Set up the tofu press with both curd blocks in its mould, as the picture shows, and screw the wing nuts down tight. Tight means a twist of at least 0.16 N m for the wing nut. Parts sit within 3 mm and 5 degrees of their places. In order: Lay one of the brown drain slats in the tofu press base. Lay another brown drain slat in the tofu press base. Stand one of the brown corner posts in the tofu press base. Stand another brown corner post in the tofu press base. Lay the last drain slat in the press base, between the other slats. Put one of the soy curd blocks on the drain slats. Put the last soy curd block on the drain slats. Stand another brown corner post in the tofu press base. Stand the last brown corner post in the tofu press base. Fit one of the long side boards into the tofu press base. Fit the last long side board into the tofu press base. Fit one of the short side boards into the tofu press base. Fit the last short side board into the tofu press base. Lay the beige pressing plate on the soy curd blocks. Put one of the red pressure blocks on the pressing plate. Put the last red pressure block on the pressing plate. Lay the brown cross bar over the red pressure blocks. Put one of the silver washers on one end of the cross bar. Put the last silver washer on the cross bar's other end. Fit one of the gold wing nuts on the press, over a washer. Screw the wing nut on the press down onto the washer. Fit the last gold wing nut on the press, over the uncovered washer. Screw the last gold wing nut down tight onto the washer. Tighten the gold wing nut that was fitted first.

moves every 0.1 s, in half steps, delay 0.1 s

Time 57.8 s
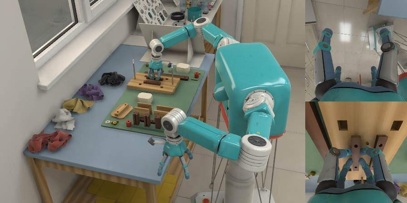C534 R487791740492600502410493457023t500481622i518500622m500518621r480500621e560719754 L505749507500600500446500584126t500573623i573500623m500427623r427500623e565700466

R499502502t501511495i486496493m506489495r511496496
R501504503t501511495i485496493m506489495r510496496
R500498500t501510495i485496493m506489495r510496496
Rt501510495i486496493m506489495r510496495
Rt501511495i485496492m506489495r510496495
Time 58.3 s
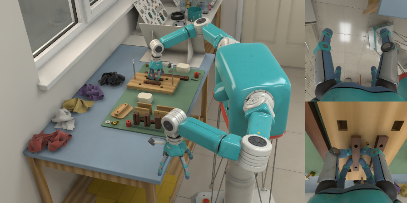C534 R487792740492600502410493458023t500482622i518500622m500518621r480500621e559719754 L506749507500600500446500584126t500573623i573500623m500427623r427500623e565700466

Rt501511495i484496492m506489495r510496496
Rt501510495i484496492m506489495r510496496
Rt501510495i485496493m506489495r510496496
Rt501507497i490497495m503493497r507497497
R500496500t500502499i498499499m501498499r502499499
Rt500499500i501500500m500501500r499500500
Rt500498500i502500500m500502500r498500500
Rt500497500i503500500m500503500r497500500
Rt500494500i507500500m500506500r494500500
Rt500492500i510500500m500509501r491500501
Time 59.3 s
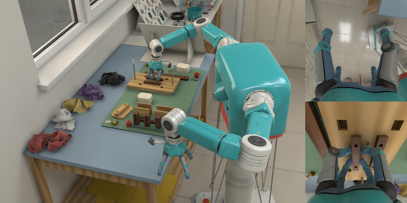C534 R487792740491600502410493458029t500478622i521500622m500521621r477500621e559719754 L505749507500600500446500584126t500573623i573500623m500427623r427500623e565700466

Rt500491501i508500501m500507502
Rt500492501m500505502r497500502
R502494501t500494501
R502482501t500495501r499500500
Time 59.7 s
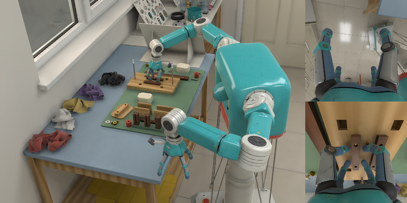C534 R487791740492600502410493458045t500470622i529500623m500529623r470500623e559719754 L505749507500600500446500584126t500573623i573500623m500427623r427500623e565700466

R500466500t500503500i495500499m500495499r504500499
R501450498t500510498i489500497m500489497r510500497
R502440494t500503500i501500500m500501500r500500501
R503436484r497500501
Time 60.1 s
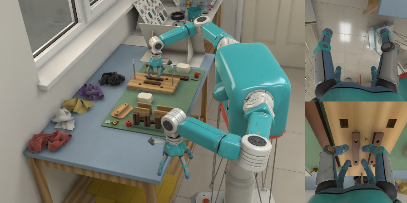C534 R487784740491600502410493458036t500473622i523500621m500523622r475500622e561715755 L505749507500600500446500584126t500573623i573500623m500427623r427500623e565700466

R498442469500498500500
R495462446501490498500
R495480430501484498500
R494488428501482498500
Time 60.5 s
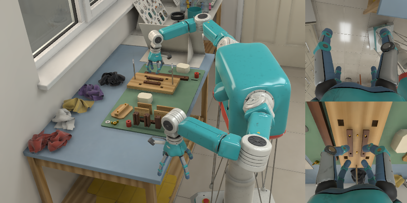C534 R486774731492600502412494453045t500471623i529500623m500529623r471500623e558714754 L506749507500600500446500584126t500573623i573500623m500427623r427500623e565700466

R491488431501482498500
R491490431502480496500
R489492430502480496500
R490492428499482497500
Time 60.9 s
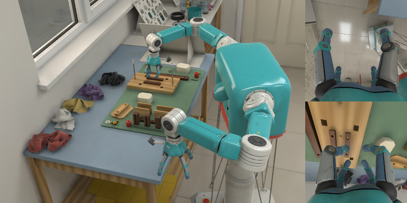C534 R484772715494600502420496441045t500471623i529500623m500529623r471500623e549719750 L505749507500600500446500584126t500573623i573500623m500427623r427500623e565700466

R493492427499482497500
R494492428501480498500
R493492425501480498500
R493492425501480498500
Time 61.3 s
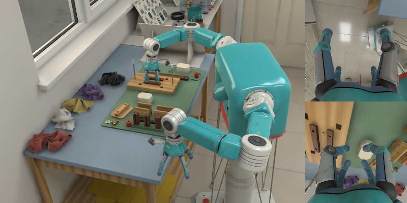C534 R482771699495600501429498430045t500471623i529500623m500529623r471500623e539723744 L505749507500600500446500584126t500573623i573500623m500427623r427500623e565700467

R494492423501480498500
R493490425499480497500e454506460
R493490427499482497500
R493494425501482498500
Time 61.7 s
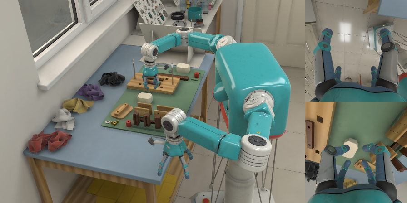C534 R480770683497600501440499420045t500471623i530500623m500529623r471500623e528725735 L505749507500600500446500584126t500573623i573500623m500427623r427500623e565700466

R494496423500480500500 L502498501
R492490424498480499500
R494488428499480497500
R496490429501480498500
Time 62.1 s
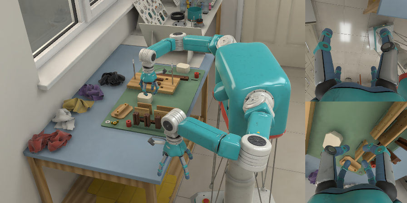C534 R478769666498600500453499412045t500471623i530500623m500529623r471500623e519727723 L505749507500600500446500584126t500573623i573500623m500427623r427500623e565700466

R496492429501482498500
R493490427499482497500
R492488424498484499500
R492492424
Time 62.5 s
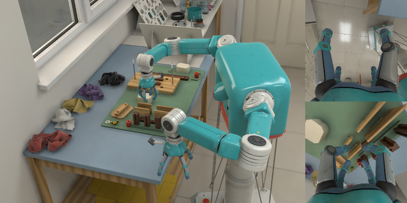C534 R477768650500600500465500406045t500471623i530500623m500529623r471500623e512727710 L505749507500600500446500584126t500573623i573500623m500427623r427500623e565700466

R493494427
R496492433
R498496445
R501508468
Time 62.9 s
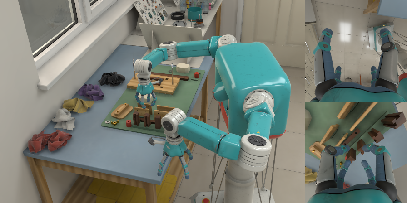C534 R475767635500600500467500405045t500471623i530500623m500529623r471500623e507727697 L505749507500600500446500584126t500573623i573500623m500427623r427500623e565700466

R503518488
R501522498
R500520500
R502518501
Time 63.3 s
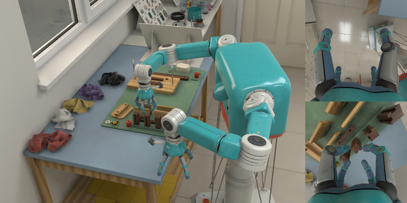C534 R475772632500600500467500406045t500471623i530500623m500529623r471500623e507729696 L505749507500600500446500584126t500573623i573500623m500427623r427500623e565700466

R502512501
R502508501
R502506501
R502504501
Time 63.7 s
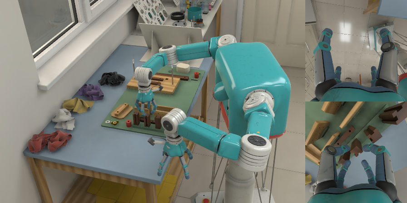C534 R475775632500600500467500406045t500471623i530500623m500529623r471500623e508731696 L505749507500600500446500584126t500573623i573500623m500427623r427500623e565700466

R502502501
R503500499
R503500499
R502502501
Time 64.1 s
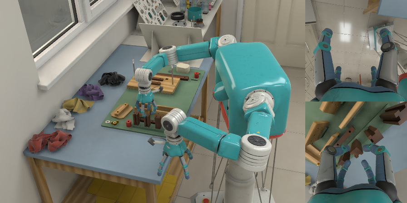C534 R475776632500600500467500406045t500471623i530500623m500529623r471500623e508731696 L505749507500600500446500584126t500573623i573500623m500427623r427500623e565700466

R502502501
hold
hold
hold
